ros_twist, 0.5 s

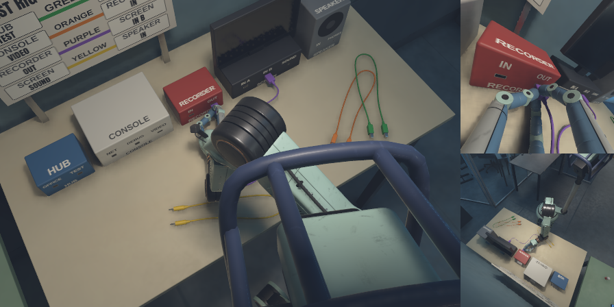R 537 -57 40, 80 -57 -21, -56 -82 9, 3, tips 0 -5 143, 11 4 145, -11 4 146. Base. Camera 11 304 1113, 34 -26 -90, -65 -76 -2

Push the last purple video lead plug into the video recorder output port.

twist: {linear: {x: 0.004, y: 0.001, z: -0.002}, angular: {x: -0.01, y: 0.01, z: 0.00}}
gripper: {position: 0.000}
thumb: {thumb_x: 0.000, thumb_y: 0.003, thumb_z: -0.001}
index: {index_x: -0.003, index_y: -0.002, index_z: -0.005}
middle: {middle_x: 0.006, middle_y: -0.002, middle_z: -0.005}
cmd_vel: {linear: {x: 0.000, y: 0.000}, angular: {z: 0.000}}
